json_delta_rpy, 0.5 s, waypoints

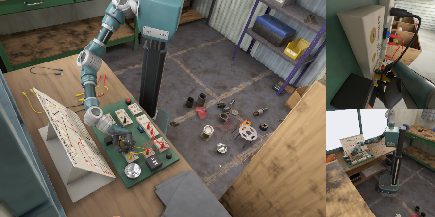R 652 42 837, 71 52 -47, -58 81 1, 0, tips 16 36 105, 20 56 109, 7 46 63, -10 43 56, -22 41 51. Base. Camera 1211 182 1791, -67 -3 -74, -19 97 14

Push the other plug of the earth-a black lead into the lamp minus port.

{"arm": {"position": {"x": -1.2, "y": -0.6, "z": -7.5}, "rotation": {"roll": 0.0, "pitch": 0.1, "yaw": 0.0}, "thumb": {"thumb_x": 3.4, "thumb_y": 12.4, "thumb_z": -6.3}, "index": {"index_x": 1.6, "index_y": -13.6, "index_z": -8.7}, "middle": {"middle_x": 0.2, "middle_y": -1.0, "middle_z": 0.7}, "ring": {"ring_x": -0.1, "ring_y": 0.2, "ring_z": -0.2}, "little": {"little_x": 0.3, "little_y": 0.0, "little_z": 0.0}}}
